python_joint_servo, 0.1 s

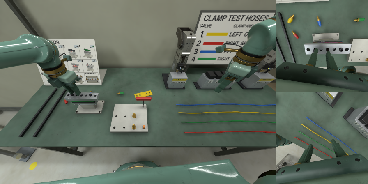R joints 111 79 -93 114 -126 122 -50, 401 -404 201, 0 -1 -100, 69 -72 0, 61. L joints 114 55 -108 108 128 -99 61, 467 276 152, 0 0 -100, -35 -94 0, 27. Torso joints 320. Base. Camera 149 -7 501, 63 -6 -77, -10 -100 0
right.servo_j([1.931, 1.387, -1.623, 1.996, -2.197, 2.122, -0.880])
right.gripper.move(0.061)
left.servo_j([1.984, 0.956, -1.891, 1.887, 2.226, -1.729, 1.070])
left.gripper.move(0.027)
torso.move(0.320)
base.move(0.000, 0.000, 0.000)

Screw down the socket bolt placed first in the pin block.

right.servo_j([1.935, 1.388, -1.621, 1.998, -2.198, 2.127, -0.882])
left.servo_j([2.062, 0.959, -1.987, 1.882, 2.236, -1.675, 1.493])
torso.move(0.319)
